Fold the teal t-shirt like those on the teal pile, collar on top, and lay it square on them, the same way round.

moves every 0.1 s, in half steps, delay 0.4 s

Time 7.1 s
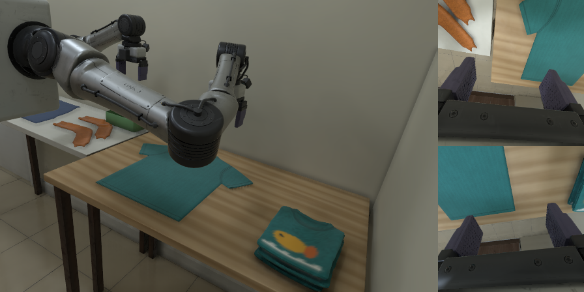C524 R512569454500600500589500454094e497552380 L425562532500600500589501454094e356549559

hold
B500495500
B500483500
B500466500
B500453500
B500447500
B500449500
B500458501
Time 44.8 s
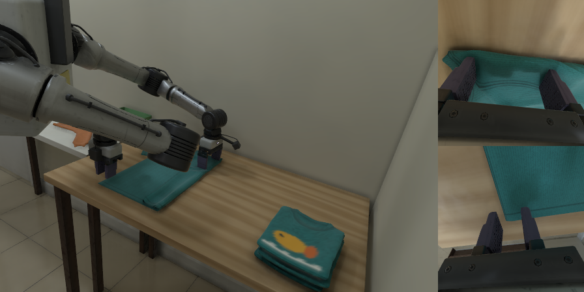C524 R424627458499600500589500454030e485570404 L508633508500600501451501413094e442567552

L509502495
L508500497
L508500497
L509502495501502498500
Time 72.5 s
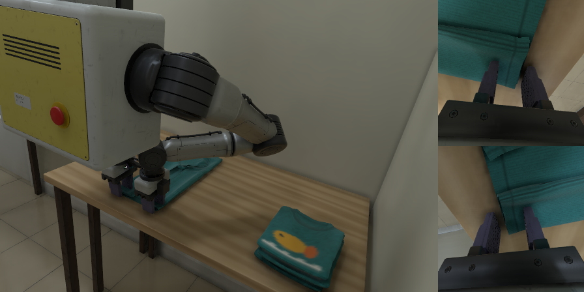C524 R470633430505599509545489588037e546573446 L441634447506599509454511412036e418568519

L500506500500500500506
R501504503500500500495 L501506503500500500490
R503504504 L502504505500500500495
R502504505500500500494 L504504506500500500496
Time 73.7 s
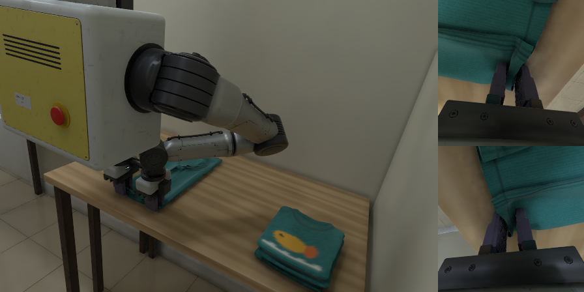C524 R471634432505599510545489589018e546572446 L442635448505599510454511412017e418567520

R503504504 L501504507
R504504506 L501506507
R504504506 L503504508
R504504506
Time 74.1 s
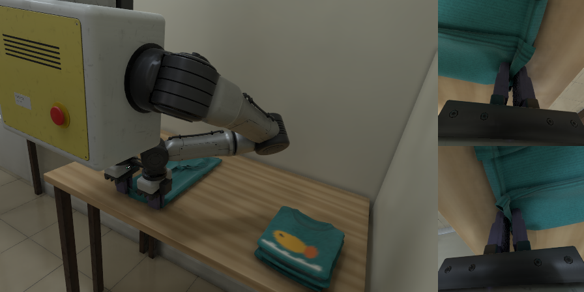C524 R471634433505599510545489589009e547572445 L443635449506599510454511412010e417567520

R503504504501502498490
hold
R502504501
hold
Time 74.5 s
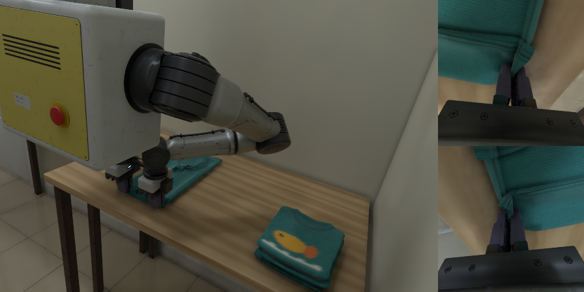C524 R472634433504600509545490589005e548571445 L443635450505599509454510412006e416566521

hold
R495498487491500505500 L493498488493498505500
R487490472482500509500 L485490475484498510500
R485482466477498511500 L484484468479498512500
R485478471477498511500 L485478471477500511500
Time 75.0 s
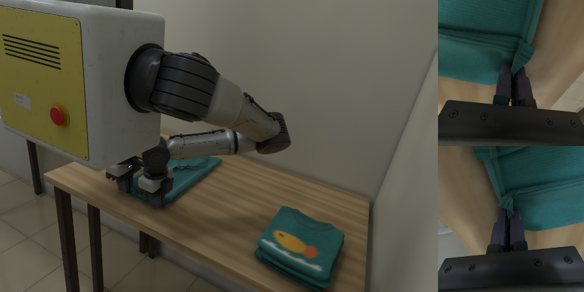C524 R472634434505599509546490588004e548571445 L443635450505599509454510412006e416566521

R491474482477500511500 L492474480477500511500
R496470489477500511500 L495470491479500512500
R500464496479500512500 L497466496480500510500
R501460498479500512500 L498460499480500510500
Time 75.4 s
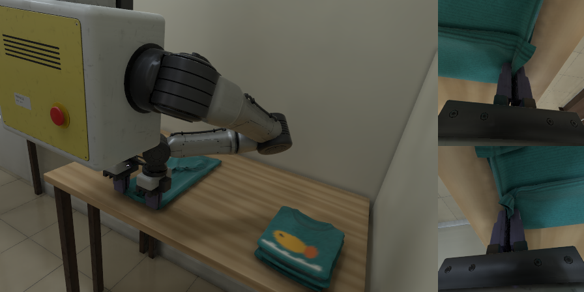C524 R470631429499600497545503589004e549571444 L441632445499600498455498411005e415566521

R499456502480500510500 L501456503480500510500
R502452505480500510500 L503454504481500511500
R503452508482500509500 L504454506482500509500
R505456509485500508500 L507456508485500508500
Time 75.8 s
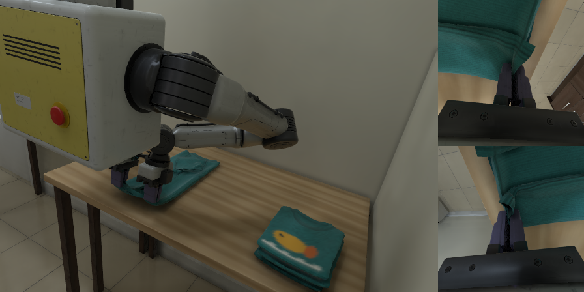C524 R469624427491598482545520587004e552567444 L440626443491598483455481413005e412562524

R507458512488500506500 L508458515488500506500
R511460519492500503500 L510458520494500504500
R514458527495500502500 L514458527495500502500
R517460533495500502500 L516460532495500502500e482456509
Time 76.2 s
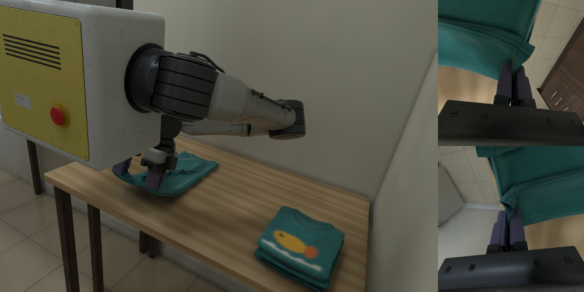C524 R469614428484594469543535584004e556559443 L440616444484594470457466416005e409554527

R520462536495500502500 L517462537496500503500
R519466538495500502500e517460493 L521464539496500503500
R519468538496500503500 L521470539496500503500
R519472538496500503500 L519474538496500503500
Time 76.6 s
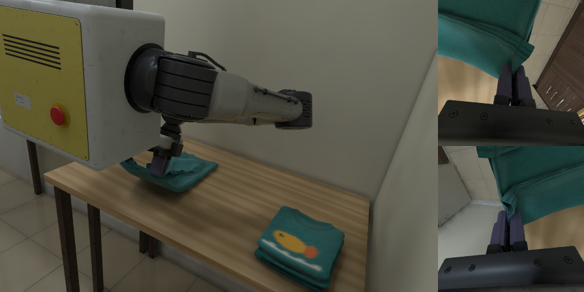C524 R472606432482592465542540582004e560552442 L443607448482592465458461418005e405546529

R521476539496500503500 L519476538496500503500
R522478542 L521476539497500501500
R523478544 L522478542
R522478546497500501500 L523480544497500501500
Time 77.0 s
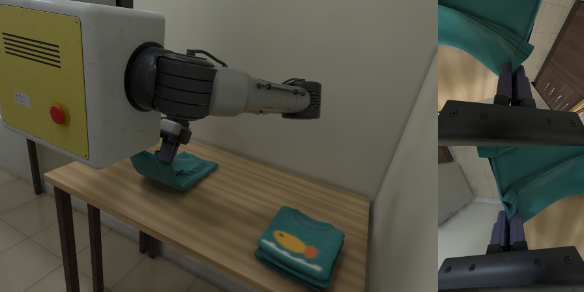C524 R476598440480590462541543580004e563544441 L447600457480591463459458419005e401538531

R522480546 L522480546
R523484544 L522482546
R524486543497500501500 L522486546499500502500
R523490544 L523490544
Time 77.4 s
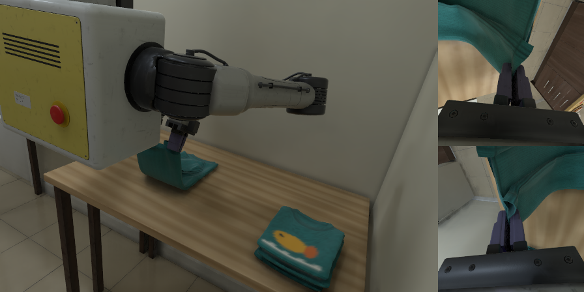C524 R481593449479590461541545580004e565540439 L451595465480590461459456420005e398534532

R521494544497500501500 L523494544497500501500
R520500541497500501500 L522500542497500501500
R521510539497500501500 L520510541496500503500e509502500
R521518539496500503500e495506506 L521518539
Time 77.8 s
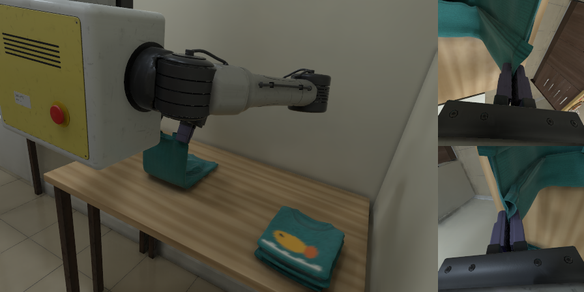C524 R486590458478589459540547579004e566537438 L456591474479589460460454421005e396532532

R521526539495500502500 L521524539497500501500
R521528539 L521528539496500503500
R520536536497500501500 L519536538496500503500
R518532536496500503500 L518534536496500500500
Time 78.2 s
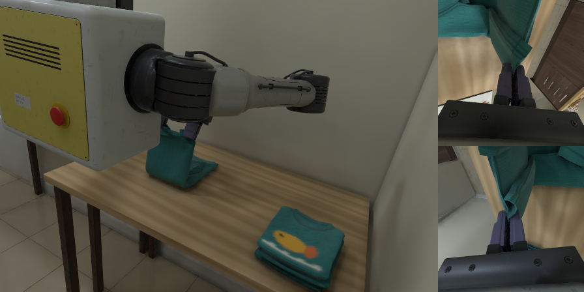C524 R490591467478588457540548578004e565538439 L461592483478588458460452422005e397532532

R518532536495500502500 L517534535496500500500
R517530535495500502500 L517530535496500503500
R517528533 L517528533496500503500
R516528530497500501500 L516528530
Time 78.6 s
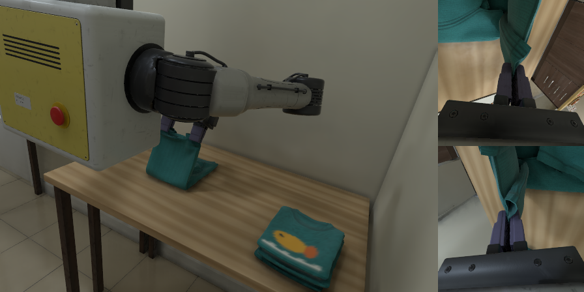C524 R495597475476586455539551577004e563540441 L465598491477586455461450423005e400536531

R516528530496500503500 L515528529497500501500
R515528529496500503500 L515526529496500503500
R513528528496500503500e483512516 L515526529496500503500
R512526526497500501500 L512526526497500501500e518512495
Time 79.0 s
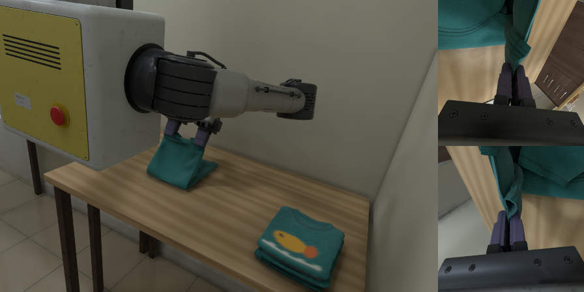C524 R498603482475584452538554575004e560545444 L469604498475584453462446425005e403541530

R508516515 L506516514
L502504505
L500502500500500500500
hold
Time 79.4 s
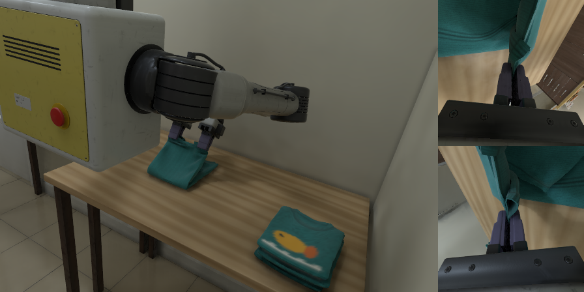C524 R501609488474582450537557573004e557548446 L472610504474583450462444426005e406545529

R500500500
L502500501
R504506506 L504506506
R506512512 L507512512
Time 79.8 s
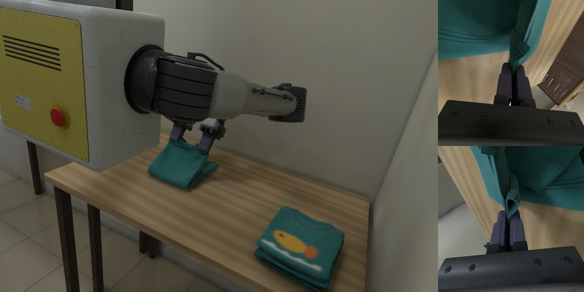C524 R502611489474582450537557573004e556549447 L473612506474583450463444426005e408546529

R507518517 L509516518
R510522520 L510520520
R512524521 L512524521502500501500
R513524524 L513526524503500499500
R515526525501500498500 L515524525
